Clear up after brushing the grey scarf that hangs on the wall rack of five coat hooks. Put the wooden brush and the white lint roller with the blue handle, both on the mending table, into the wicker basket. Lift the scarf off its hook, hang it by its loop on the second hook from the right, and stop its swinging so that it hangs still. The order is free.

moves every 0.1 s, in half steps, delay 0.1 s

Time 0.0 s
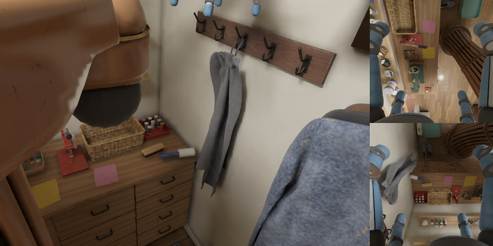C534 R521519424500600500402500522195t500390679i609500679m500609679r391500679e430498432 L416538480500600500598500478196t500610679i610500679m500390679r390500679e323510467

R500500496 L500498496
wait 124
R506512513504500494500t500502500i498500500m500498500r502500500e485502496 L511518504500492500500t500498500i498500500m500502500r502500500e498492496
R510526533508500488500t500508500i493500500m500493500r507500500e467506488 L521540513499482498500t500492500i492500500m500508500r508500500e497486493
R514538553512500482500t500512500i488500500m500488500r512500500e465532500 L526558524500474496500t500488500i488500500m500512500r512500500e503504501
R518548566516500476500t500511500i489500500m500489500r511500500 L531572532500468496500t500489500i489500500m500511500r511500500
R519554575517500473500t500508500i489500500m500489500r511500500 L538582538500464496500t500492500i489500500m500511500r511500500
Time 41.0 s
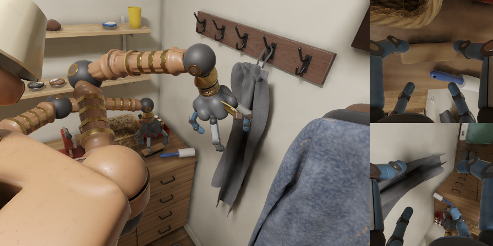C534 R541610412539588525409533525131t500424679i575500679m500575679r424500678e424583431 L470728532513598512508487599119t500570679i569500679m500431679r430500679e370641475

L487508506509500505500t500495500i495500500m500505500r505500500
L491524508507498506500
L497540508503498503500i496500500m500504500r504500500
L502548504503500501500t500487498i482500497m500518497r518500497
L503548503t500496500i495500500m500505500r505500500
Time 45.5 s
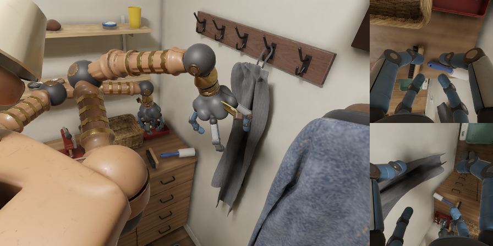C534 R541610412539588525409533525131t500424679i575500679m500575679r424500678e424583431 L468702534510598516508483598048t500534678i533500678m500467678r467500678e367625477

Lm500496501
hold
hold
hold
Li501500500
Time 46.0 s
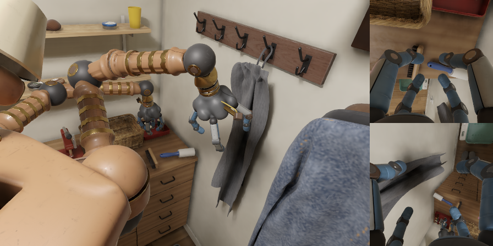C534 R541610412539588525409533525131t500424679i575500679m500575679r424500678e424583431 L468702534510598516508483598050t500535679i534500679m500465679r466500679e367625477

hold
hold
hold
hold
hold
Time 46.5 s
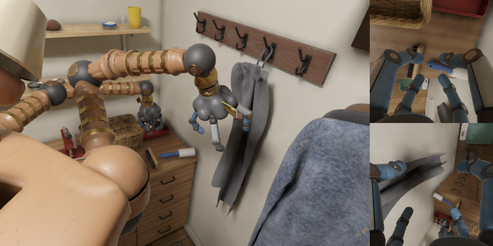C534 R541610412539588525409533525131t500424679i575500679m500575679r424500678e424583431 L468702534510598516508483598050t500535679i535500679m500465679r465500679e367625477

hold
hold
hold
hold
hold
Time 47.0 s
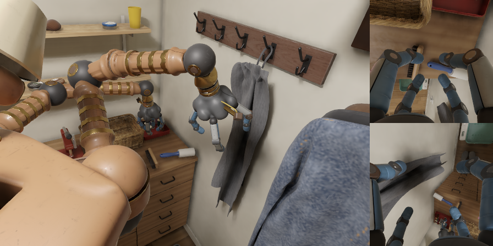C534 R541610412539588525409533525131t500424679i575500679m500575679r424500678e424583431 L468702534510598516508483598050t500535679i535500679m500465679r465500679e367625477

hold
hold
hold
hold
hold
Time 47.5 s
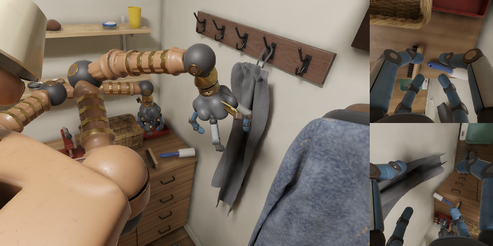C534 R541610412539588525409533525131t500424679i575500679m500575679r424500678e424583431 L468702534510598516508483598050t500535679i535500679m500465679r465500679e367625477

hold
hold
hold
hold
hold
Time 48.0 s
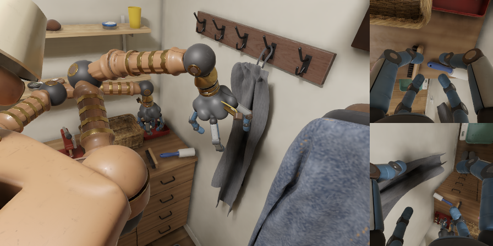C534 R541610412539588525409533525131t500424679i575500679m500575679r424500678e424583431 L468702534510598516508483598050t500535679i535500679m500465679r465500679e367625477

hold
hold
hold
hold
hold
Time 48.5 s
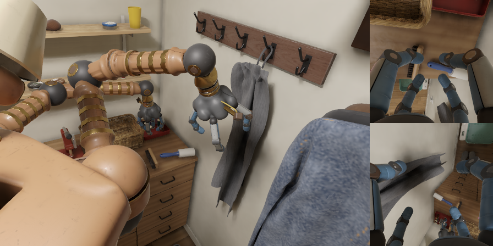C534 R541610412539588525409533525131t500424679i575500679m500575679r424500678e424583431 L468702534510598516508483598050t500535679i535500679m500465679r465500679e367625477

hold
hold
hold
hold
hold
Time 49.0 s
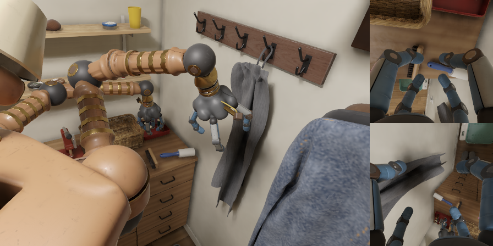C534 R541610412539588525409533525131t500424679i575500679m500575679r424500678e424583431 L468702534510598516508483598050t500535679i535500679m500465679r465500679e367625477

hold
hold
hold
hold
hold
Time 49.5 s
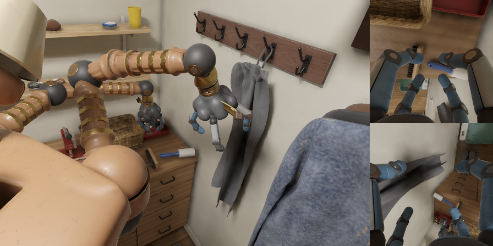C534 R541610412539588525409533525131t500424679i575500679m500575679r424500678e424583431 L468702534510598516508483598050t500535679i535500679m500465679r465500679e367625477

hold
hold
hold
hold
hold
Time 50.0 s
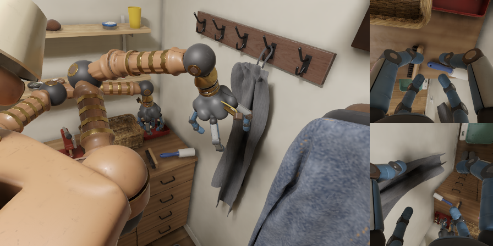C534 R541610412539588525409533525131t500424679i575500679m500575679r424500678e424583431 L468702534510598516508483598050t500535679i535500679m500465679r465500679e367625477

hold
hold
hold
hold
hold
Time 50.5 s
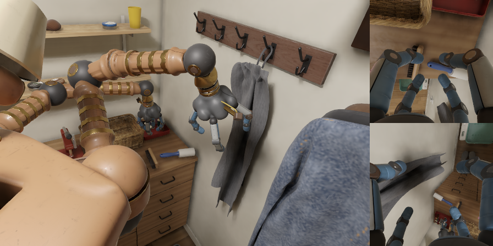C534 R541610412539588525409533525131t500424679i575500679m500575679r424500678e424583431 L468702534510598516508483598050t500535679i535500679m500465679r465500679e367625477

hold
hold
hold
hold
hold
